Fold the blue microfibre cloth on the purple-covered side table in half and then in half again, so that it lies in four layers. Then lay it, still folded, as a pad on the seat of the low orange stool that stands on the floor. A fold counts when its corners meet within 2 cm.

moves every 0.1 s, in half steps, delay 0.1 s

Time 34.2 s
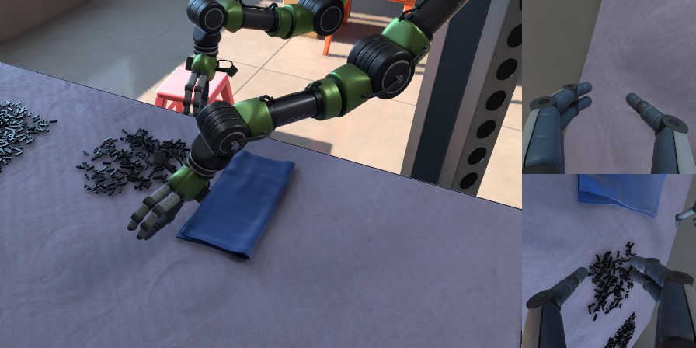C539 R464680534486574434493433427060t500461646i512538646m488538647e544643601 L450677426432549445511581558048t500533645i512468647m488468647e562624489

R516490603531426527500 L480480531452570486500
R519490613536426523500 L484484536453570484500
R520492621539428519500 L489490538453572484500
R521490629542430516500 L494494541452572482500
R521488635545430513500 L498498541454572481500
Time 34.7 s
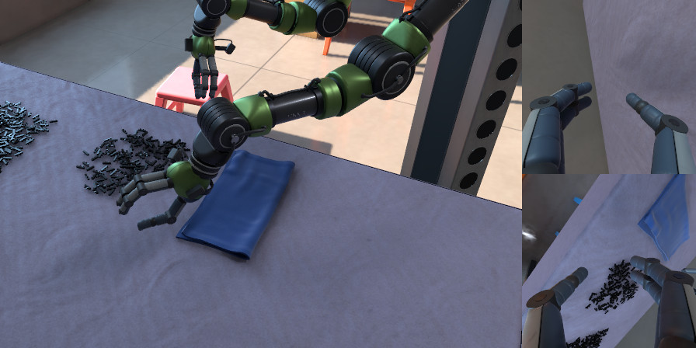C539 R467678556503586449544453423060t500461646i512538646m488538647e548646607 L446674433415543469540590515048t500533645i512468647m488468647e562625489

R523484641550434509500 L506502543455570478500
R523482639552438506500 L511506541455570478500
R521480623544448505500 L519510540457570476500
R517482596537460501500 L525514538456572474500
R513488562523476500500 L530518534457572471500
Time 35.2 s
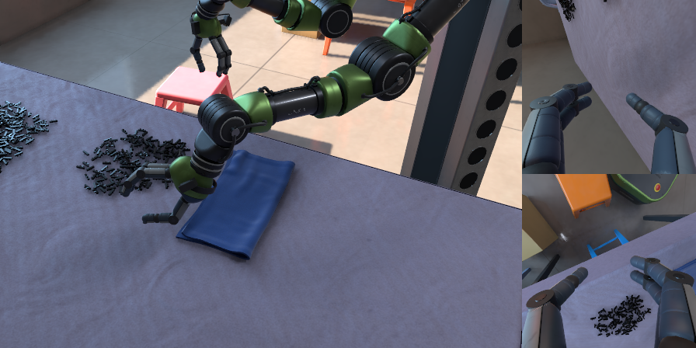C539 R471676583512598483576480439060t500461646i512538646m488538647e552649613 L447675442414551498549580465048t500533645i512468647m488468647e563626490

L535520531459570471500
L542522525460570468500
L546522521459570466500
L552522514459570466500
L557522508461568464500
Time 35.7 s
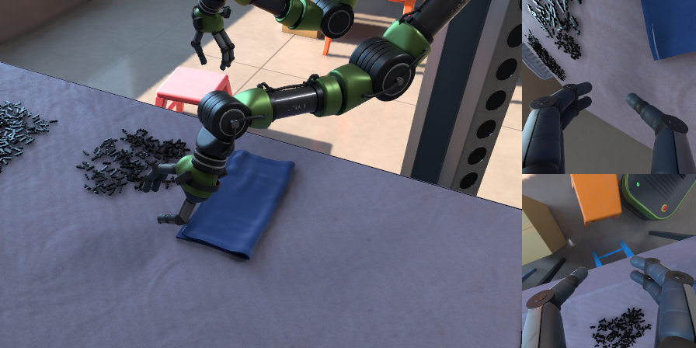C539 R472675589513599491581484443060t500461646i512538646m488538647e553650614 L455680448433572519535554423048t500533645i512468647m488468647e563627491

L561520503462568463500
L564516495464568460500
L569514489463568458500
L570510482465566458500
L571506478464564456500
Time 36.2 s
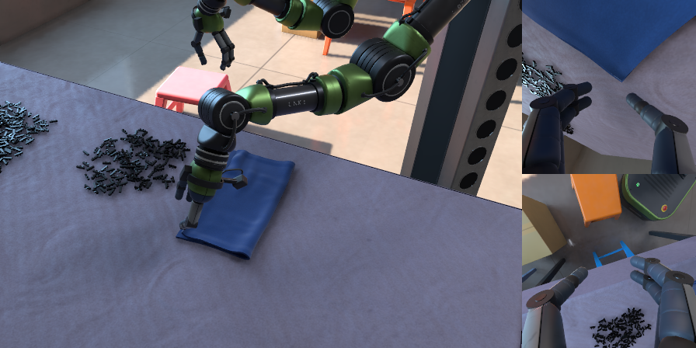C539 R472675589513599491581484443060t500461646i512538646m488538647e553650614 L468685448467591523503525403048t500533645i512468647m488468647e563628492

L569500474467562457500
L560498473472554461500
L548496475477542468500
L530496484486526480500
hold
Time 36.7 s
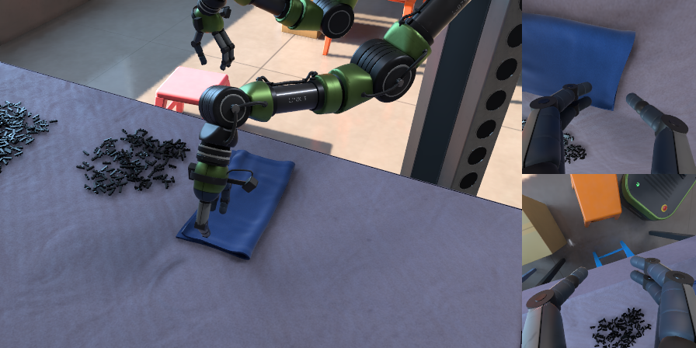C539 R472675589513599491581484443060t500461646i512538646m488538647e553650614 L481685443500599510470510405048t500533645i512468647m488468647e564628493

hold
L504498500
hold
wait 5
L500514504
L496530506498498501500
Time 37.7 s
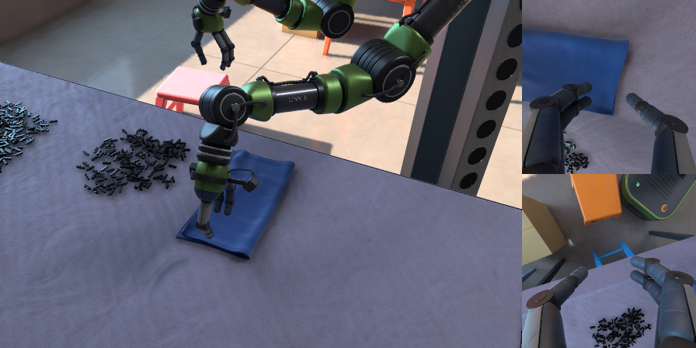C539 R472675589513599491581484443060t500461646i512538646m488538647e553650614 L482685442503600508467509406048t500533645i512468647m488468647e564629493

L495544508498496501500
L495548508498496501500
L497548508
R502498499 L500546504498498501500
L501536502
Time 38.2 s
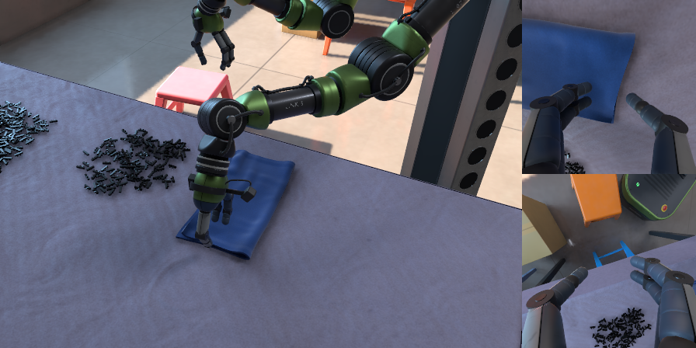C539 R472675589513599491581484443060t500461646i512538646m488538647e553650614 L481693443503600508469508405048t500533645i512468647m488468647e563628493

L501524502
hold
L503506501
hold
Lm500501500
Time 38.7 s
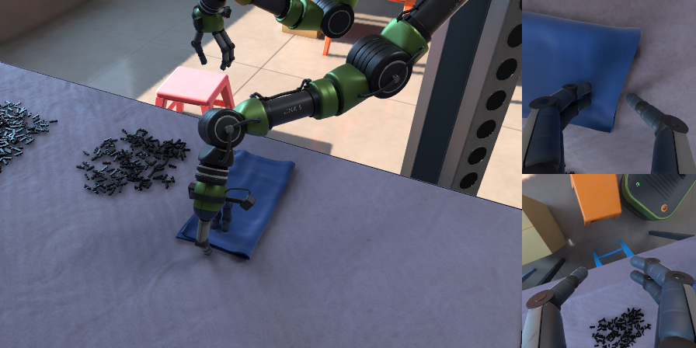C539 R472674589513599491581484443060t500461646i512538646m488538647e553650614 L481698443502600507469508405049t500533645i512468647m488467647e562626493

hold
Lt500500501i500501500
hold
Lm500502499
Lt500498500i500502500
L503506503502500499500t500492498i500507499m500507499
Lt500486496i500511498m500511498
L503506503504500499500t500481494i500515496m500516497
Lt500485496i500514497m500515497
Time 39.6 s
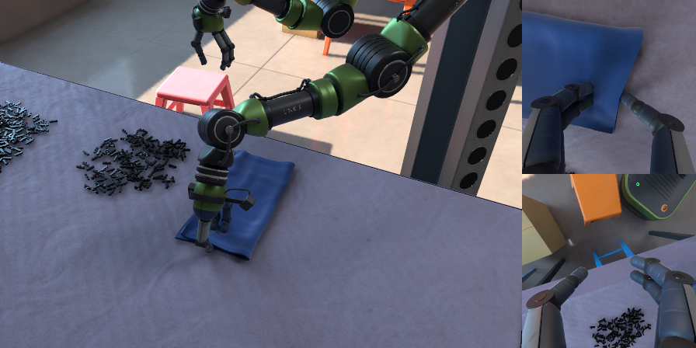C539 R472675589513599491581484443060t500461646i512538646m488538647e553650614 L481698443503600508469508405034t500523643i512473646m488472645e562626493

L504504499502500499500t500488496i500513497m500514497
L504502499502500499500t500491498i500511498m500511498
L504502499504500499500t500494499i500509499
L504502499504500499500t500494499i500508499m500508499
L502502499504500499500i500508499
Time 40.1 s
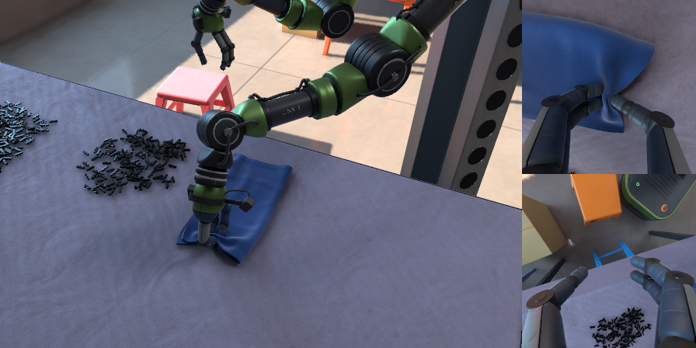C539 R472674589513599491581484443060t500461646i512538646m488538647e553650614 L481698443503599510469511405008t500510640i512485644m488485643e561625492

L504502499506500498500t500493498i500509498m500509498
L504502499506500498500t500493498i500510497
L504504499506500498500t500492498i500511497m500509497
L504504499507500497500m500510497
L504504499507500497500t500492497
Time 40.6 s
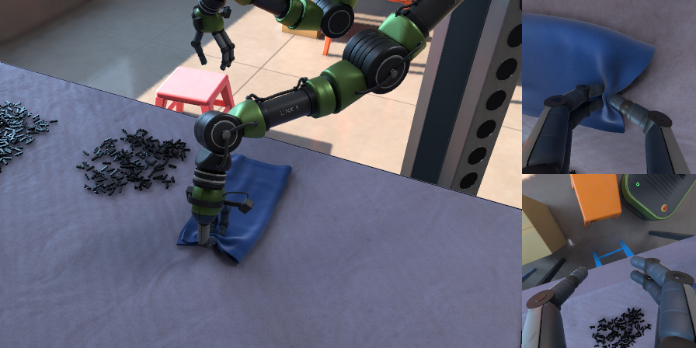C539 R472674589513599491581484443060t500461646i512538646m488538647e553650614 L480698443505599514469515406005t500509641i512485645m488487644e559623491

L504504499509500496500t500491497i500512496
L504504499509500496500m500511497
hold
hold
Lt500491496i500513496m500512496
